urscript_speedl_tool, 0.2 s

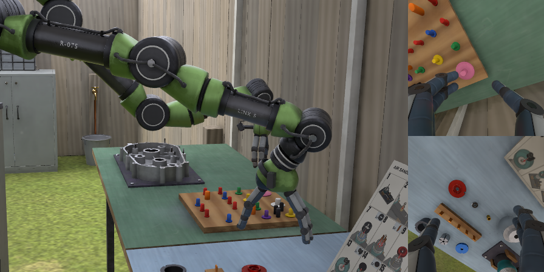R 161 434 1145, 0 100 -1, 90 0 -44, 126, tips 0 -75 146, 12 74 147, -12 74 147. L 201 455 1812, 0 99 -15, 32 15 94, 59, tips 0 37 145, 12 -39 147, -12 -39 147. Base. Camera 567, 1 20 98, 100 -3 0

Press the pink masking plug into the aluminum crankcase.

speedl(in_tool([0.000, 0.000, 0.000, 0.00, 0.00, 0.00]), a=5) # right
rq_move(0) # right
set_thumb([0.000, 0.000, 0.000]) # right
set_index([0.000, 0.000, 0.000]) # right
set_middle([0.000, 0.000, 0.000]) # right
speedl(in_tool([-0.022, -0.055, 0.008, -0.11, 0.08, 0.52]), a=5) # left
rq_move(149) # left
set_thumb([0.000, 0.011, 0.003]) # left
set_index([0.000, -0.014, 0.003]) # left
set_middle([0.000, -0.014, 0.003]) # left
set_base([0.000, 0.000, 0.00])
